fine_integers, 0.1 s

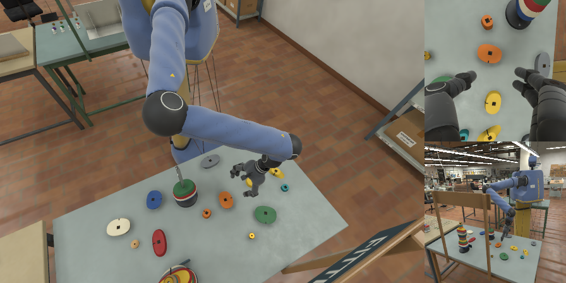R 487 -675 146, -35 -8 -93, -66 73 18, 78, tips 0 -51 177, 15 50 178, -15 50 178. Base. Camera 476 -1097 1076, -16 55 -82, 96 27 -1
48735,-67508,14564,10357,-25807,-727,7815,0,-5099,17671,1517,4960,17805,-1517,4973,17776,0,0,0

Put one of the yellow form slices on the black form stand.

49824,-66001,14195,10223,-25115,-293,7876,0,-5131,17673,1517,4961,17807,-1517,4957,17778,0,0,0
